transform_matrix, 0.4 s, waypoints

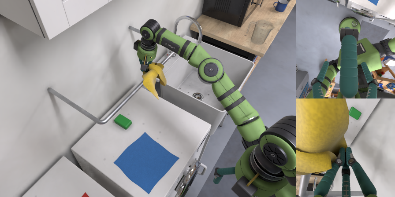R 411 -672 1269, 10 -10 -99, 96 26 7, 4. L 287 -15 1491, 0 0 -100, 0 -100 0, 102. Camera 521 117 2033, -10 -62 -78, -99 16 0
right matrix: -0.250 0.963 0.104 0.411 0.960 0.260 -0.101 -0.672 -0.125 0.074 -0.989 1.269; gripper: 0.004
left matrix: 1.000 0.002 0.001 0.287 0.002 -1.000 -0.004 -0.015 0.001 0.004 -1.000 1.491; gripper: 0.102

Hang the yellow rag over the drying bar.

right matrix: -0.251 0.962 0.104 0.412 0.960 0.261 -0.098 -0.672 -0.121 0.076 -0.990 1.267; gripper: 0.006
left matrix: 1.000 0.002 0.000 0.286 0.002 -1.000 -0.004 -0.015 0.000 0.004 -1.000 1.491
